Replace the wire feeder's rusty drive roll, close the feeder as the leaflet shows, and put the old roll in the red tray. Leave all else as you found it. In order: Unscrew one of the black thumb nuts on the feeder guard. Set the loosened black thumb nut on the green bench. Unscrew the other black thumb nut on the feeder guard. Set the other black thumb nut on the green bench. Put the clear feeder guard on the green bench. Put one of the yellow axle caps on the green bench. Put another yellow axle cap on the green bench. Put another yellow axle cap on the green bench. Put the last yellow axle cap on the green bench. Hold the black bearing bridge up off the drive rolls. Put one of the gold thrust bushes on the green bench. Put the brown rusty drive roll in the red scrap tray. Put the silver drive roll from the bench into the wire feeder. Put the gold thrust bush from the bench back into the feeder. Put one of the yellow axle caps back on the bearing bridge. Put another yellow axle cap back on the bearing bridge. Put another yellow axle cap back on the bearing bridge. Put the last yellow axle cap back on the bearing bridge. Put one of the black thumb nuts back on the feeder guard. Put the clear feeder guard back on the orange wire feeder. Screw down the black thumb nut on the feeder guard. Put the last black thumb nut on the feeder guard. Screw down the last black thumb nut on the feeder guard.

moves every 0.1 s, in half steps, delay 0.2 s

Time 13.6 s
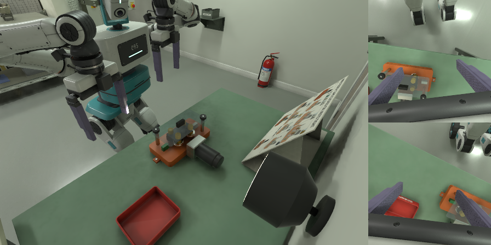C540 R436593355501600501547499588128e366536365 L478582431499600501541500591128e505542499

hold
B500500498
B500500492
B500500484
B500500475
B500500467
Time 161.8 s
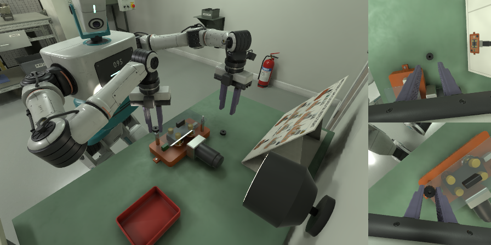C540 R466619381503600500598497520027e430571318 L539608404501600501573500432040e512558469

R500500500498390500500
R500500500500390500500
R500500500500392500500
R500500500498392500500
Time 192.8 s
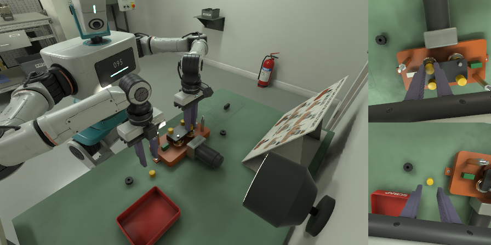C540 R463624347501600501570499571036e406566306 L505622393501600498434499425021e512565467

hold
L500496500
L500492500
L500488500
L500484500
L500488500
L502492500
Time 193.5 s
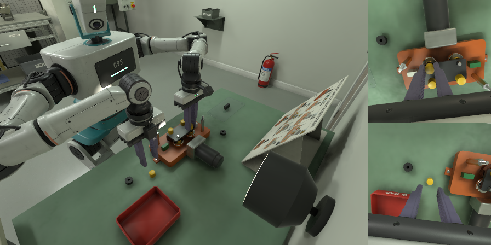C540 R463624347501600501570499571036e406566306 L505620393501600498434499425021e512564467

L500490500
L500490500
L500492500
hold
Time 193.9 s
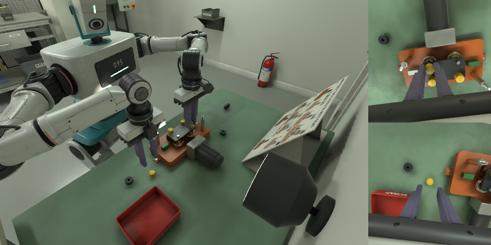C540 R463624347501600501570499571036e406566306 L505618393501600498434499425021e512563467

hold
hold
L500494500
L500486502
L500476502
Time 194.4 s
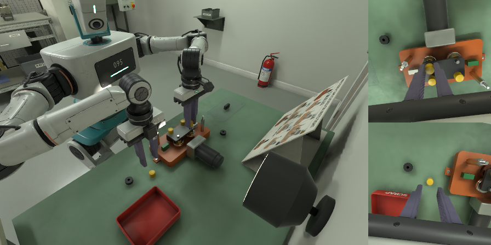C540 R463624347501600501570499571036e406566306 L505617393501600498434499425021e512563467

L503470504
R500494500 L515470513
R500484502 L532476528
R500472502 L547490544
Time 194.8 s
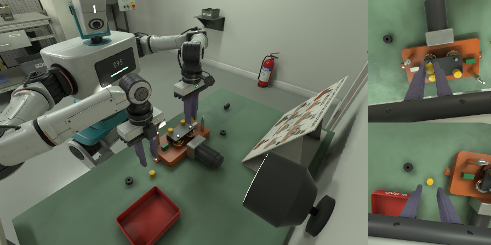C540 R463624347501600501570499571036e406566306 L506611394501600498434499425021e511560468

R503466506 L557502552
R508464521 L562506555
R516468542 L566506556
R525480562e554478524 L566514556
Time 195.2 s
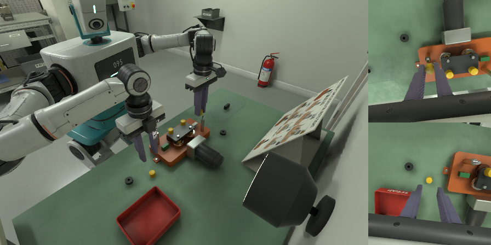C540 R464616349502600501570498571036e408563307 L518610405501600498434499425021e514561479

R531490575e563476532 L564526555
R534496581 L551548543
R533498583 L534568530
R530500582 L517574515
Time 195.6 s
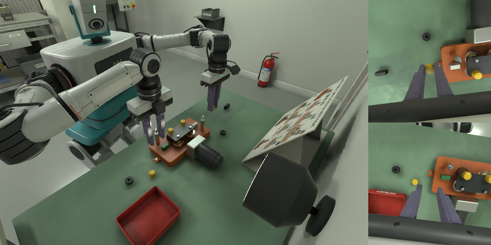C540 R470613365501600500570499571036e422559314 L532617416500600498434499425021e515565489

R528502578 L507568505
R525514566 L500560502
R523530553 L498550500
R512542530 L500538498
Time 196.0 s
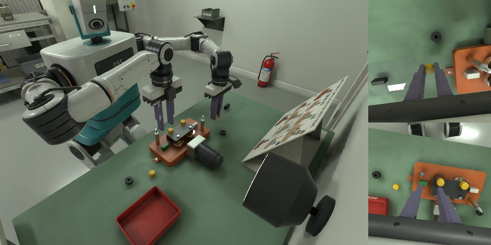C540 R477615382501600500570499571036e435557324 L534632418501600499434499425021e515572491

R504548507 L500528498
R500544498 L500516498
R498534500
R500522500 L500502500
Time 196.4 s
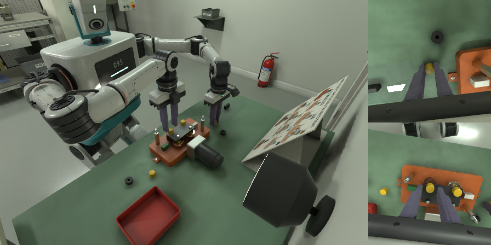C540 R478624385501600500570499571036e438562326 L534639418501600498434499425021e515575491

R500514500 L500500500
hold
hold
hold
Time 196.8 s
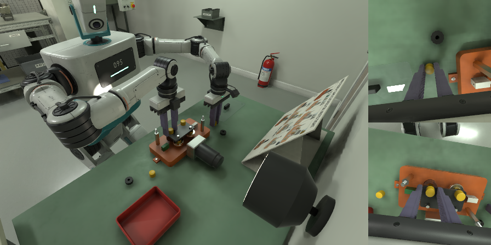C540 R478628386501600501570499571036e438564326 L534639418501600498434499425021e515575491

hold
L500502500
hold
L500504500
hold
L500502500
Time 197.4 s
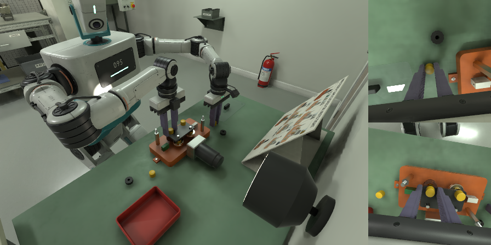C540 R478628386501600501570499571036e438564326 L534639418501600498434499425021e515575491

hold
L500502500
hold
L500504500
L500506500
L500500500
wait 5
R500500502500500500464 L500500500500500500515
hold
hold
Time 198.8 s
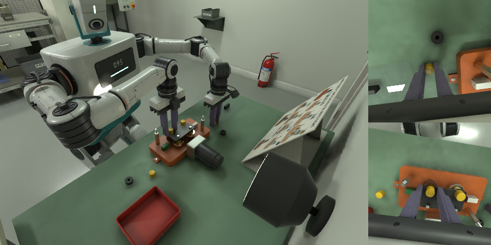C540 R478628386501600501570499571036e438564326 L534639418501600498434499425021e515575491

hold
hold
R500500500
L500494500
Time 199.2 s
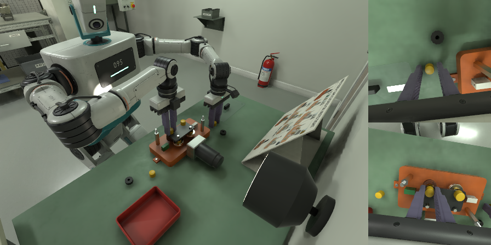C540 R478628386501600501570499571021e438564326 L534640418501600498434499425036e515575491

L500486500
L500476500
L498468500
L500456500
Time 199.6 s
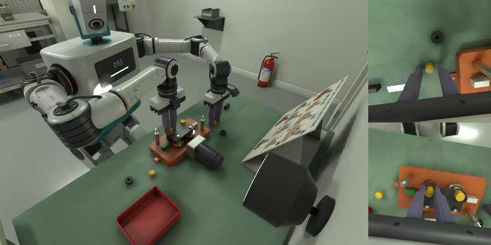C540 R478628386501600501570499571021e438564326 L534636418501600498434499425036e515574491

L502446502
L502448500
L500454498
L500464498
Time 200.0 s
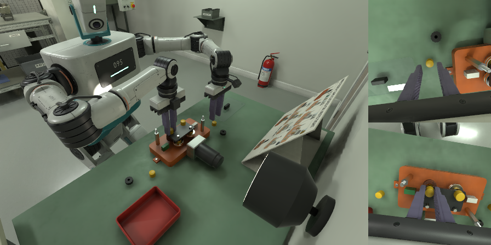C540 R478628386501600501570499571021e438564326 L534626418501600498434499425036e515569491

L502472500
L500482502
L498490500
L500496500
